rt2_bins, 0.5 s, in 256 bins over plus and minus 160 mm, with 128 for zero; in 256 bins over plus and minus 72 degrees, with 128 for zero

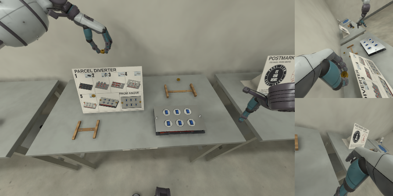R 491 -505 167, 0 -1 -100, 72 -70 0, 85, tips 21 -14 152, 22 129 153, 8 54 93. L 732 281 365, 0 -1 -100, -29 96 -1, 20, tips 22 -38 153, 34 -78 154, 8 -78 154. Base. Head 3 50. Camera 144 4 662, 64 3 -77, 4 -100 0

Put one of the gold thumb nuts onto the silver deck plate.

0 128 128 128 128 128 128 72 128 128 128 128 128 128 128 128 128 128 128 128 128 128 128 244 128 128 128 128 128 128 128 128 128 134 80 134 128 128
